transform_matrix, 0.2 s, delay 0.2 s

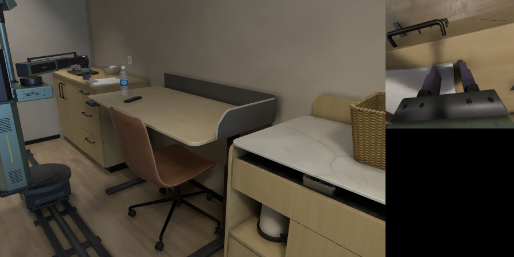R 609 442 449, 0 0 -100, 3 100 0, 42. Base. Camera -420 -2339 915, 61 72 -33, 76 -65 0
matrix: -1.000 0.028 -0.001 0.609 0.028 1.000 -0.001 0.442 0.001 -0.001 -1.000 0.449; gripper: 0.042
base: 0.000 0.000 0.000

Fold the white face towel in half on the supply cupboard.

matrix: -1.000 0.028 -0.001 0.609 0.028 1.000 -0.001 0.442 0.001 -0.001 -1.000 0.442
